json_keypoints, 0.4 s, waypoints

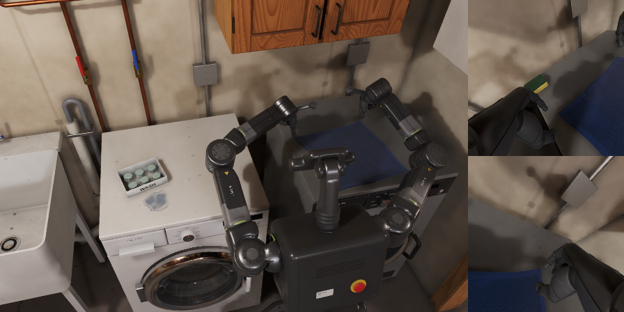R 669 -417 76, 0 0 -100, 91 -41 0, 17, tips 15 25 124, 15 70 126, 6 44 75, -10 40 66, -22 39 60. L 641 -101 79, -5 -24 -97, -98 19 0, 24, tips 14 -20 124, 15 -75 126, 6 -43 74, -10 -41 66, -21 -39 60. Camera -442 386 1081, 69 -15 -70, -23 -97 -1
{"right": {"points": [668.7, -417.2, 196.3, 652.1, -409.1, 76.3, 685.9, -424.2, 76.3], "thumb": [15.1, 24.6, 124.2], "index": [15.1, 69.6, 125.8], "middle": [6.5, 43.5, 74.6], "ring": [-9.9, 40.1, 66.1], "little": [-21.7, 39.0, 59.7]}, "left": {"points": [647.1, -72.1, 195.4, 619.5, -96.8, 79.2, 663.0, -105.2, 79.1], "thumb": [14.4, -19.7, 124.4], "index": [14.5, -74.9, 125.6], "middle": [6.5, -43.1, 73.8], "ring": [-9.9, -40.6, 66.1], "little": [-21.1, -39.3, 59.6]}}

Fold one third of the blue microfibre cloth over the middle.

{"right": {"points": [673.1, -424.3, 184.1, 657.0, -416.8, 64.0, 690.5, -432.3, 64.2], "thumb": [14.9, 24.7, 124.3], "index": [15.3, 69.9, 125.4], "middle": [6.5, 43.6, 74.7], "ring": [-9.8, 40.1, 66.7], "little": [-21.3, 38.3, 59.8]}, "left": {"points": [657.2, -142.9, 180.4, 629.7, -169.9, 64.6, 673.4, -177.6, 64.5], "thumb": [14.5, -19.5, 124.4], "middle": [6.4, -43.5, 73.6], "little": [-21.5, -39.2, 59.1]}}
